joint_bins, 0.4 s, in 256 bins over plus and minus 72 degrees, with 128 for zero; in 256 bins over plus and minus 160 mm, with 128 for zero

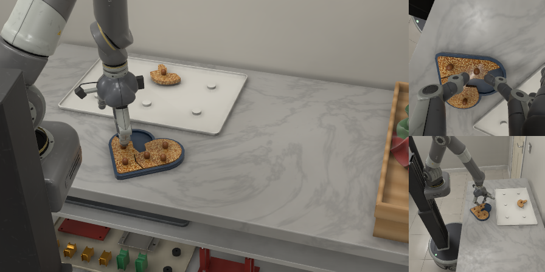R joints 49 31 33 135 -50 28 -10, 407 -116 927, -1 0 -100, 92 39 -1, 29, tips 0 -27 176, 30 123 158, 0 25 178, -30 121 161. Torso joints 852. Base. Camera -932 -507 1920, 80 11 -59, 12 -99 -2

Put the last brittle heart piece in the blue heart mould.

123 127 129 111 143 144 152 48 128 128 128 128 128 128 128 128 128 128 129 127 127 128 128 128
